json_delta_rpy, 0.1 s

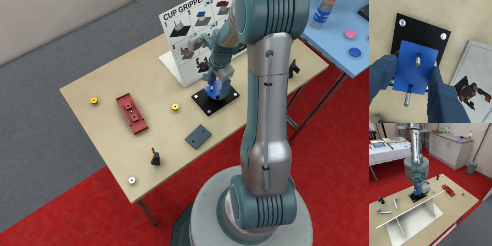R 518 -112 70, 12 2 -99, 96 26 12, 55. Base. Camera -38 217 991, 42 -16 -89, -36 -93 0

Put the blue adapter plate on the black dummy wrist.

{"arm": {"position": {"x": 0.3, "y": 0.2, "z": -1.0}, "grip": 0.50}}
